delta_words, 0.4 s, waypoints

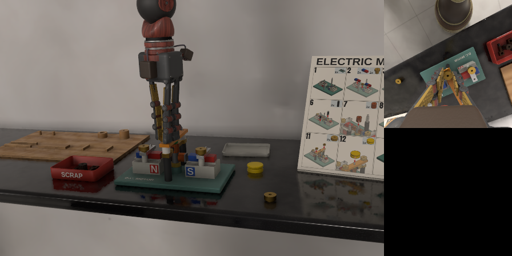R -73 245 906, 0 100 0, -75 0 66, 23. Camera 376, -1 26 97, 100 5 0

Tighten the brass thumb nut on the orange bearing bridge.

R near 1 ccw 3 open 15
